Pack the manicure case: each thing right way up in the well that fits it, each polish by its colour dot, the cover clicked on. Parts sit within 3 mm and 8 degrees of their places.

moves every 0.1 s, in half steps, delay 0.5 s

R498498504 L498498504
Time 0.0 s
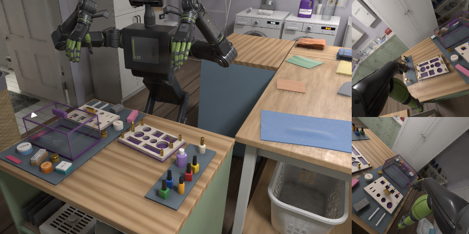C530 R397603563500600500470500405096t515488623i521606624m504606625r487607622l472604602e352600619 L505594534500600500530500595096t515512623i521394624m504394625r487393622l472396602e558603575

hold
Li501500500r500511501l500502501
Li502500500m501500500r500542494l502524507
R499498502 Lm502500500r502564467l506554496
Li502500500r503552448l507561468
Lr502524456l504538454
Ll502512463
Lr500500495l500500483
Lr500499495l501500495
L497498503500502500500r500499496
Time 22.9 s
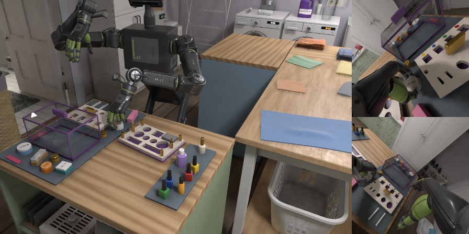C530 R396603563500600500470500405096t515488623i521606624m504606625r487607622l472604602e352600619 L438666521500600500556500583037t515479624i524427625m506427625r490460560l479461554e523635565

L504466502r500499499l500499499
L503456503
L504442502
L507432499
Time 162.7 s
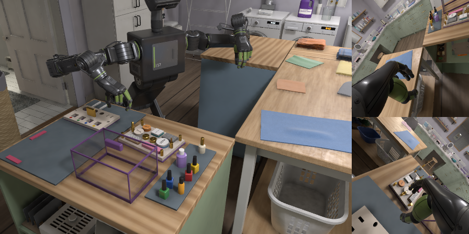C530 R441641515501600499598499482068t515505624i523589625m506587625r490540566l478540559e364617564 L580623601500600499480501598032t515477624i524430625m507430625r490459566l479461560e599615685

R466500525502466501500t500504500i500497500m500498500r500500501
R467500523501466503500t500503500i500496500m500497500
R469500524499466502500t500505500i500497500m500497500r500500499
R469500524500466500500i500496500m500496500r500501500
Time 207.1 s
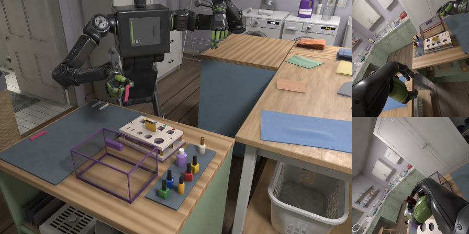C530 R458611493581503442442503419005t518532606i518561608m506544565r490542557l479541552e367630570 L545593581500600499506501600032t515477624i524430625m507430625r490459566l479461560e584585659

hold
hold
R498504488501500498500
hold
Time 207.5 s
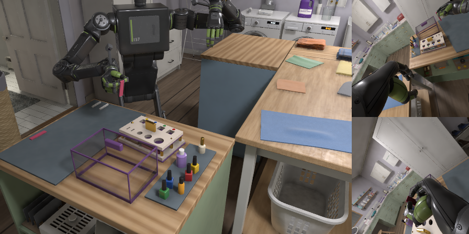C530 R449610507579502438438502421005t518532606i518561608m506544565r490542557l479541552e362629587 L540593592500600499510501599032t515477624i524430625m507430625r490459566l479461560e583585667

hold
hold
L499498502
hold
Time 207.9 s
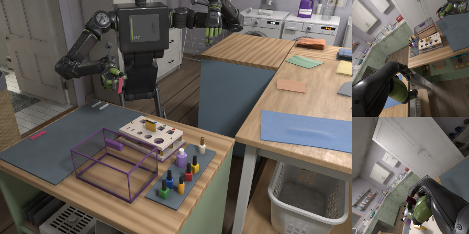C530 R449611509578503437437503422005t518532606i518561608m506544565r490542557l479541552e362630591 L540594592500600500511500599032t515477624i524430625m507430625r490459566l479461560e583586668

hold
R501504498501500498500
R502508496503500497500e513516505
R506516490504500495500e525528508
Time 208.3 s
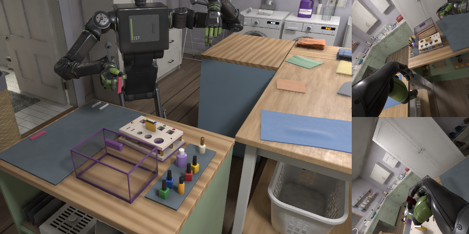C530 R448610511578502438438503422005t518532606i518561608m506544565r490542557l479541552e361630591 L540593594500600499511501599032t515477624i524430625m507430625r490459566l479461560e583585669

R511524483507500494500e535534510
R513534473509500493500e546540515
R516542467510500491500e554544516
R519544465510500491500e561542514
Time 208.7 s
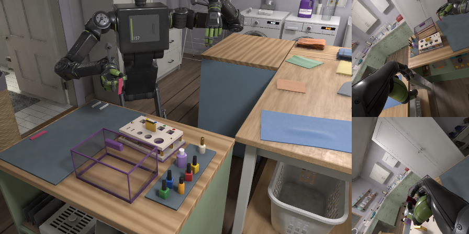C530 R448611509578502437437503422005t518532606i518561608m506544565r490542557l479541552e362630591 L540593593500600499511501599032t515477624i524430625m507430625r490459566l479461560e583585668

R519542465513500490500e566536512
R517542464513502490500e562526508
R517544464512502492500e548512498
R517544464510500491500
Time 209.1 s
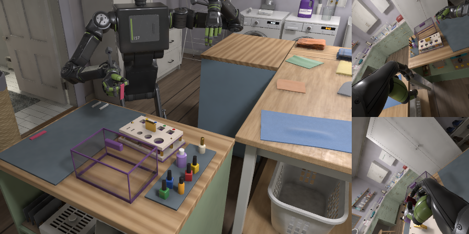C530 R451617505578502438438510422005t518532606i518561608m506544565r490542557l479541552e369637593 L540593593500600499511501599032t515477624i524430625m507430625r490459566l479461560e583585668

R516542467510500491500e541504495
R509540478507502494500e541512506
R504536491503502497500i501496498e529512510
R500528500503500499500e514508508
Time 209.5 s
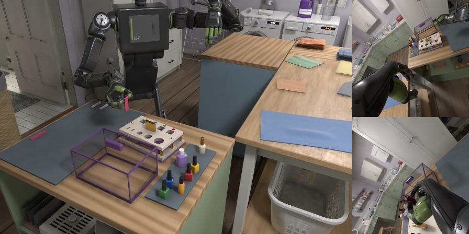C530 R455627497578502438439521424005t518532606i518561608m506544565r490542557l479541552e382645596 L540593593500600499511501599032t515477624i524430625m507430625r490459566l479461560e583585668

R497516501 L497496503
R496508500
hold
R497498501
